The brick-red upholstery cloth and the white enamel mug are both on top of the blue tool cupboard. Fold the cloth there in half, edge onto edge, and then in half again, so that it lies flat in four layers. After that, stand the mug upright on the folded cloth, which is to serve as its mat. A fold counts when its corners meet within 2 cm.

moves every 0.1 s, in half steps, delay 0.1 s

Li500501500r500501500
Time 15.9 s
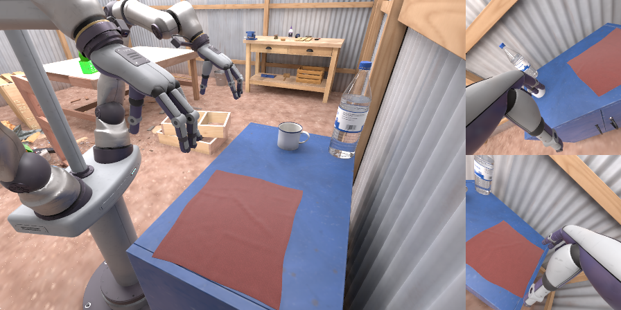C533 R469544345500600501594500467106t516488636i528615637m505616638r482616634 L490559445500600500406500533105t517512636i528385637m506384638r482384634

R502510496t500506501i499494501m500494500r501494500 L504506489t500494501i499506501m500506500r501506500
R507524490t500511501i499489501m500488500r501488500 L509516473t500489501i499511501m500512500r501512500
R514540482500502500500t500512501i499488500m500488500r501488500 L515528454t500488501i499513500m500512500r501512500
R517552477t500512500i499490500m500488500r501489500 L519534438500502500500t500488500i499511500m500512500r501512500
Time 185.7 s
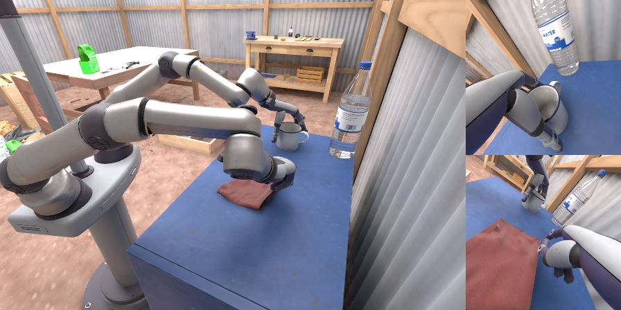C533 R530605373513598513568482571000t536586604i529624633m506527583r489525577 L553601445516598488408510461105t516512636i529381636m505384638r482384634

R500502500 Lt500497501i499506502m500503500r500502500
R498510501 Lt500492501i499512502m500508500r501508500
R497520502 Lt500489501i499515502m500512500r501511499
R495520504 Lt500488500i499513500m500512500r501510499
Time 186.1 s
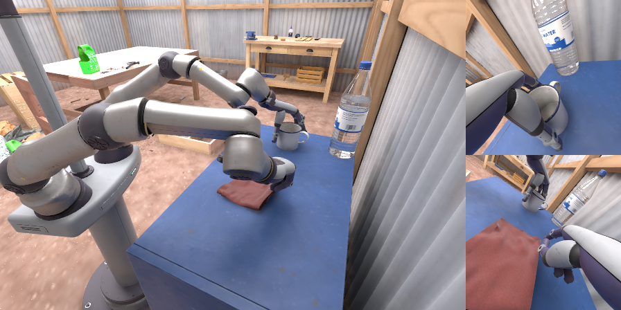C533 R530606373513598513568482571000t536586604i529624633m505527583r489525577 L553601445516598488408510461105t516509637i528388638m505388638r483388634

R494516505 Lt500489500i499511500m500512500r501511500
R491512504 Lt500489500i500498500m500512500r501512500
R491512504 Lt500502500m500512500r501512500
R495508504 Lr501512500
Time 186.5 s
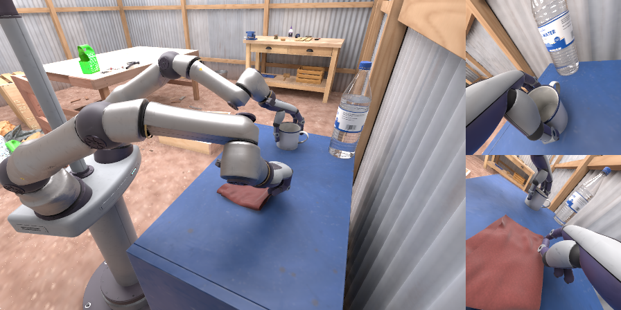C533 R528610374513598513568482571000t536586604i529624633m506527583r489525577 L553601445516598488408510461080t516498637i527399638m506403638r484403634

R497508502 Lt500488500i499509500m500501499r500499500
R498506501 Lt501473499i499515500m500501499r500496500
R500504500 Lt501466498i499518500m500505499
Lt501471498i499513500m500509499
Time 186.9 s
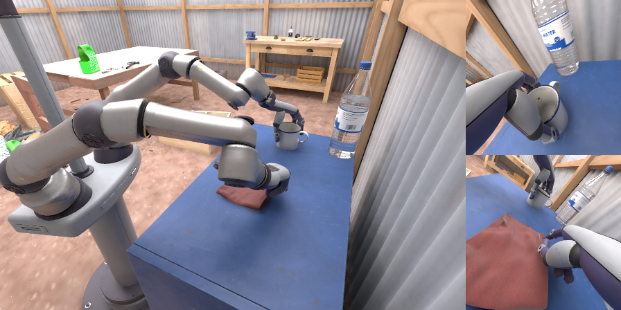C533 R527612375513598513568481571000t536586604i529625633m506527583r489525577 L553601445516598488408510461077t516496637i527401638m505404638r485408634

Ri500499500 Lt502470497i499513500m500512498r500502500
R500496500
R500490500
R500476497
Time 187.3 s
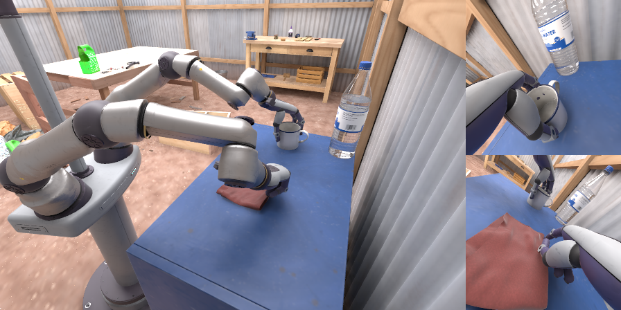C533 R527612375513598513568481571000t536586604i529624632m506527583r489525577 L553601445516598488408510461075t516495637i527404638m506404637r485408634

R501464494
R500460490
R499464486
R500476490
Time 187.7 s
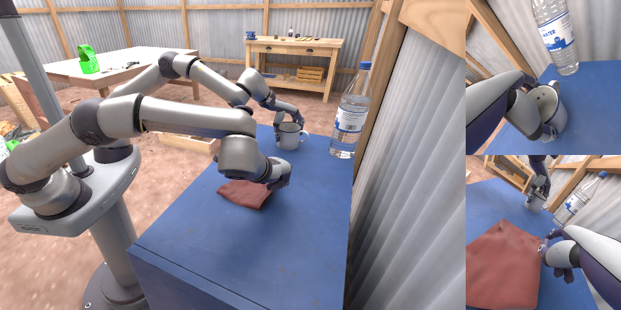C533 R527605373513598513568482571000t536586604i529624633m505527583r489525577 L553601445516598488408510461075t516495637i527404638m505404637r485408634

hold
R500500500
hold
R498498497 L500496500
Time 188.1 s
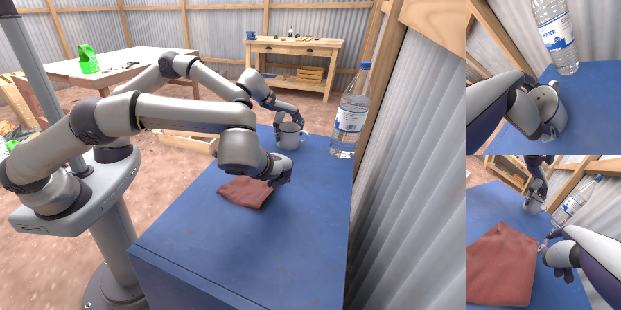C533 R527602372513598513568482571000t536586604i529624633m506527583r489525577 L553601445516598488408510461075t516495637i527404638m506404637r485408634

R492488486 L500482500
R481476472 L498462497
R469464459 L492444489
R460460450 L483438475
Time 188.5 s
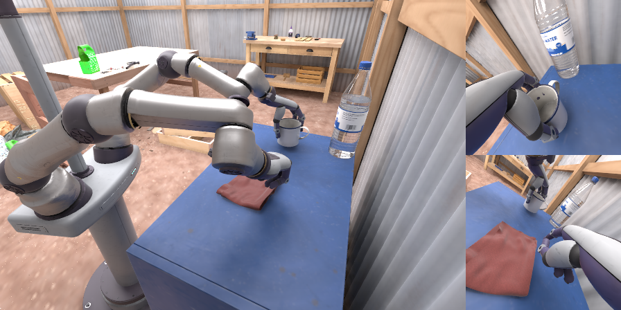C533 R525598368513598513568482571000t536586604i529624633m505527583r489525577 L553595444516598488408510461075t516495637i527404638m506404637r485408634

R448458444 L472450453
R437462440500500503500 L462468436500500503500
R429470443498498504500 L454484427
R423480448496498505500 L453494425
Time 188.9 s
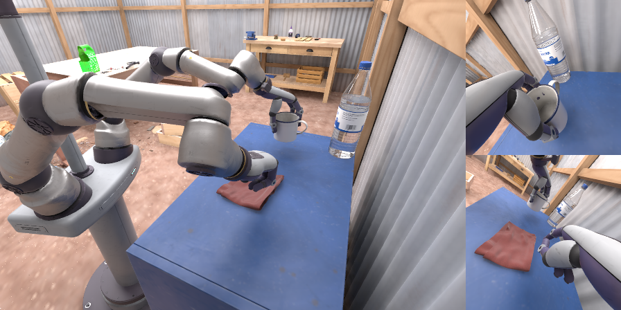C533 R513590355513598513569482571000t536586604i529624633m505527583r489525577 L547586433515598488408509461074t516495637i527404638m506404637r485408634

R420482450495498504500 L450498425
R420482450495498504500 L453498425500500503500
R420484450496498505500 L453500425
R419484449496498505500 L452500423
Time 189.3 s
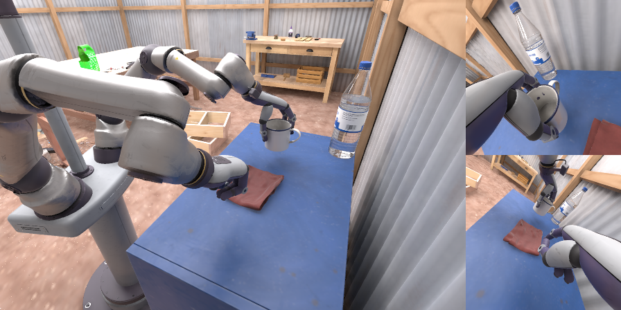C533 R495586344510599510568486572000t536586604i529624633m505527583r489525577 L536586417514598488408508461074t516495637i527404638m505404637r485409634

R420484450496498505500 L453498425498500501500
R420484450496500505500 L453498425498500504500
R420484450496498505500 L452498423
R423482451496498505500 L453500425
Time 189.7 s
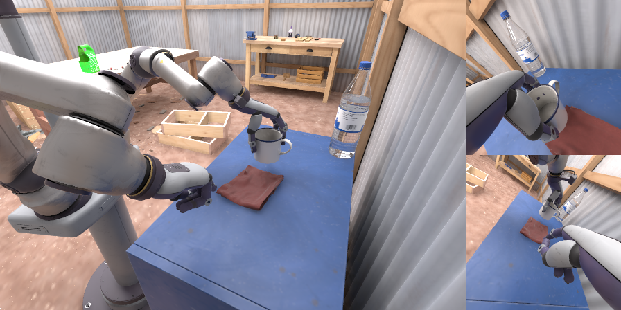C533 R477583333508599507568490573000t536586604i529624633m505527583r489525577 L526585400513598487408507461074t516495637i527404638m506404637r485409634

R429486456 L453506425500500503500
R439488463498498504500 L454512429
R454492472498498504500 L465528444
R466492478497500502500 L477540463
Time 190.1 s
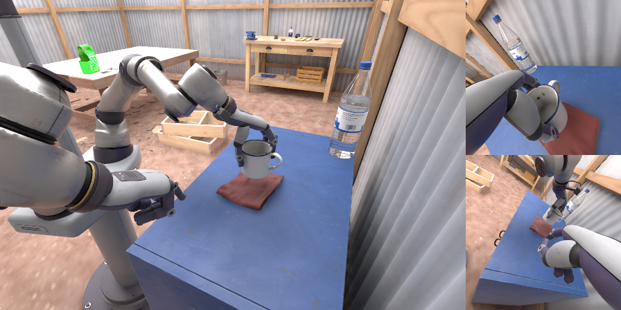C533 R463580324505600505567492574000t536586604i529624633m506527583r489525577 L516588384511598487408505461074t516495637i527404638m505404637r485409634

R482496489 L490544483
L496536495
L501520502
hold
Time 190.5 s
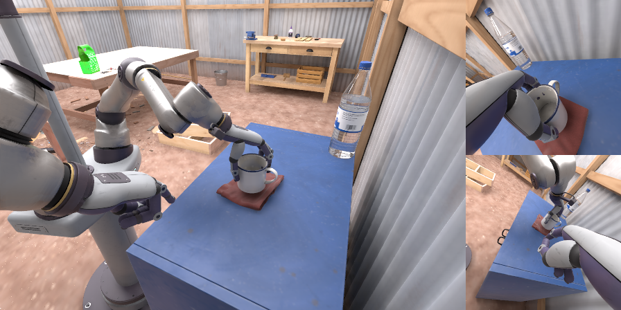C533 R460579322505600504567494574000t536586604i529624633m506527583r489525577 L514596381511598487408505461074t516495637i527404638m506404637r485409634

hold
Lt501470497i500511500m500511499
hold
L500502500
L500508500
L500512500
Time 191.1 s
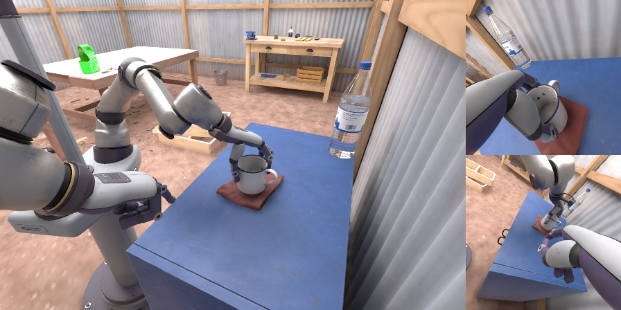C533 R460579322505600504567494574000t536586604i529624633m506527583r489525577 L514597381511598487408505461074t516495637i527404638m506404638r485409634

L500512500
L500510500
L500510500
L500510500i500511501
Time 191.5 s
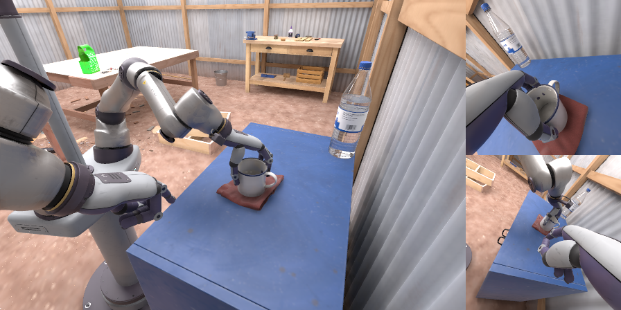C533 R460579322505600504567494574000t536586604i529624633m505527583r489525577 L514599381511598487408505461074t516495637i527404638m505404638r485409634

L500510500
Li500512501
L500498500i500512501
Li500512500
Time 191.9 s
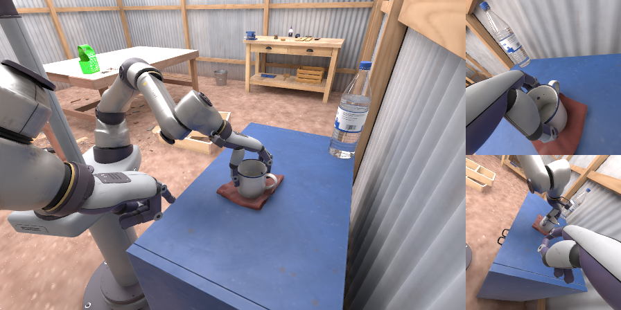C533 R460579322505600504567494574000t536586604i529624633m506527583r489525577 L514600381511598487408505461075t516495637i527403638m506404638r485409634

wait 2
L500500500
hold
Lt496507501i500500501m500488500r499489500
Lt496501502i500505502
Lt497497502i500505501m500488500r499489499
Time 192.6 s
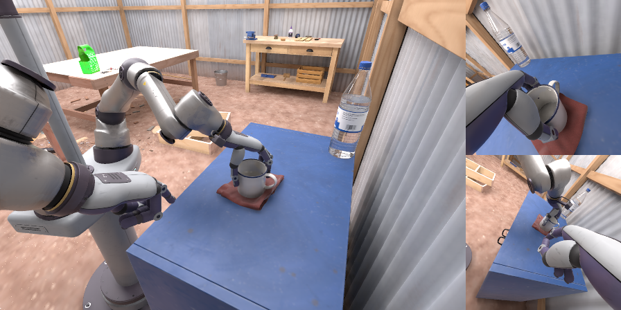C533 R460579322505600504567494574000t536586604i529624633m505527583r489525577 L514600381511598487408505461081t514499637i527402638m506399638r484403634

Lt497499501i500505502m500488499r499492500
Lt498501500
Lt498506498i500505501m500494500r500496500
Lt498511495i500505501r500496500
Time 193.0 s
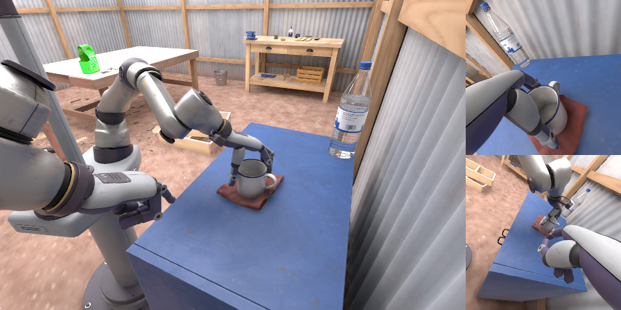C533 R460579322505600504567494574000t536586604i529624633m506527583r489525577 L514600381511598487408505461100t510509636i527399639m506385637r483392634

hold
Lt505503500i500498500m500501500r500496500
Lt506495503i500495500r500496500
Lt504495503i501494499r500496500
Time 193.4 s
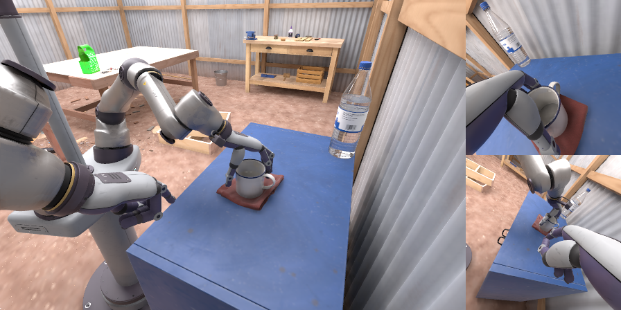C533 R460579322505600504567494574000t536586604i529624633m506527583r489525577 L514600381511598487408505461105t511517633i527401640m505384637r483388634

Lt502497501i501494499r500497500
Lt502498500i501495499
Lt502499500i500499500
Lt502499500i500504501
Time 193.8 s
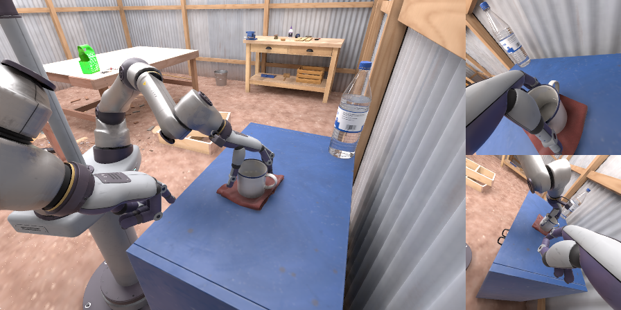C533 R460579322505600504567494574000t536586604i529624633m506527583r489525577 L514600381511598487408505461105t515515634i528392638m505385637r482384634

Lt501499501i500505502
Li500503501
Lt500499501i500500499
Lt499500500i500499499m500499500
Lt499501499i500497500m500498500
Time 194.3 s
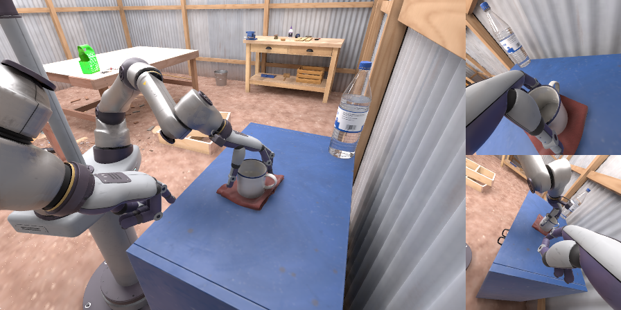C533 R460579322505600504567494574000t536586604i529624633m505527583r489525577 L514600381511598487408505461105t516516634i528393639m505385637r482384634

Li500496500
hold
Lt501499500
L500502500i500502501
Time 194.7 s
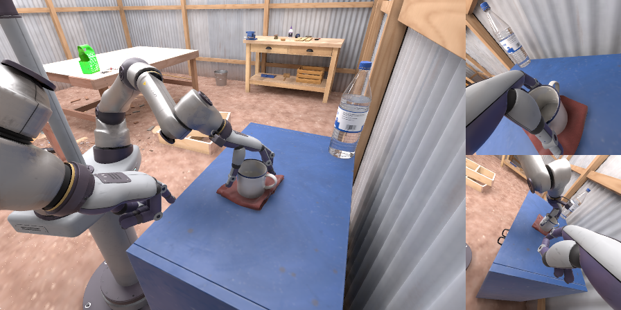C533 R460579322505600504567494574000t536586604i529624633m506527583r489525577 L514600381511598487408505461105t515519632i528387638m506383637r482384634

Li500503501
Li500502501
Lt500502500i501495498m500497499r500499500
Lt502509495i502485492m500489493r499493496
Lt501516489i503474482m500480486r499487492
Lt501518485i503476481m500479484r498479485
Lt500513488m500483484r498480484
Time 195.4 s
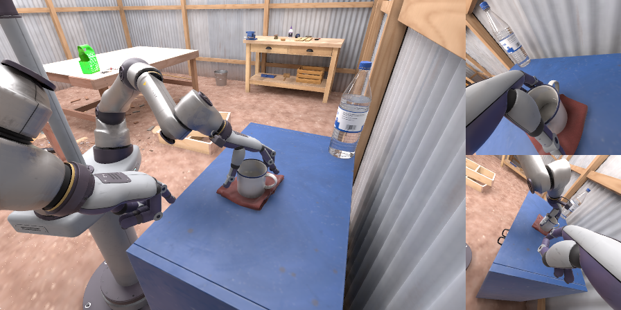C533 R460579322505600504567494574000t536586604i529624633m505527583r489525577 L514600381511598487408505461105t517528628i530370630m505371630r482377630

Lt500506493i501494492m500491491r499488489
Lt500502497m500496495r499493493
Li500499498r499495495
L500496500
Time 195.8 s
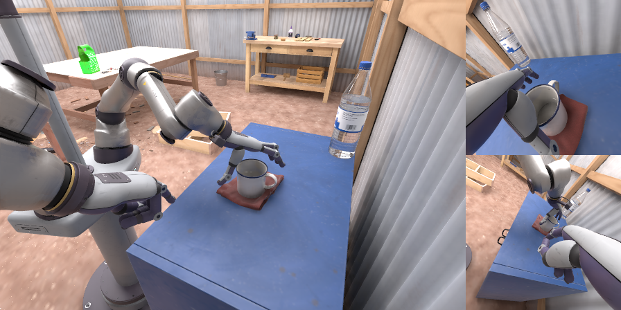C533 R460579322505600504567494574000t536586604i529624633m505527583r489525577 L514600381511598487408505461105t517540616i532356615m506355615r480358614

L500478500
L500456500
L502436506
L504432512500504500500
